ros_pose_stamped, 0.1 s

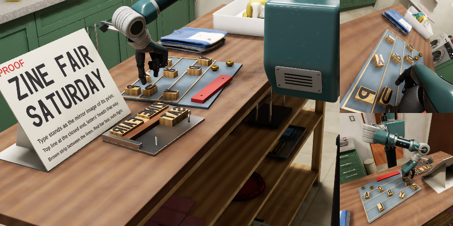R 547 -111 66, 0 0 -100, -4 -100 0, 30, tips 15 16 125, 15 78 125, 7 43 74, -10 40 66, -21 39 59. Base. Camera -291 1236 664, 45 -79 -41, -88 -48 -5
pose: {position: {x: 0.5474, y: -0.1111, z: 0.0656}, orientation: {x: 1.000, y: -0.020, z: -0.001, w: 0.000}}
gripper: {position: 0.0300}
thumb: {thumb_x: 0.0149, thumb_y: 0.0157, thumb_z: 0.1248}
index: {index_x: 0.0147, index_y: 0.0785, index_z: 0.1253}
middle: {middle_x: 0.0065, middle_y: 0.0431, middle_z: 0.0741}
ring: {ring_x: -0.0097, ring_y: 0.0401, ring_z: 0.0659}
little: {little_x: -0.0211, little_y: 0.0385, little_z: 0.0593}
base: {forward: 0.0000, left: 0.0000, turn_left: 0.000}

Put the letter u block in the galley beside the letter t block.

pose: {position: {x: 0.5492, y: -0.1113, z: 0.0560}, orientation: {x: 1.000, y: -0.023, z: -0.002, w: -0.002}}
gripper: {position: 0.0298}
thumb: {thumb_x: 0.0149, thumb_y: 0.0156, thumb_z: 0.1247}
index: {index_x: 0.0147, index_y: 0.0787, index_z: 0.1253}
middle: {middle_x: 0.0066, middle_y: 0.0431, middle_z: 0.0742}
ring: {ring_x: -0.0097, ring_y: 0.0401, ring_z: 0.0660}
little: {little_x: -0.0210, little_y: 0.0385, little_z: 0.0594}
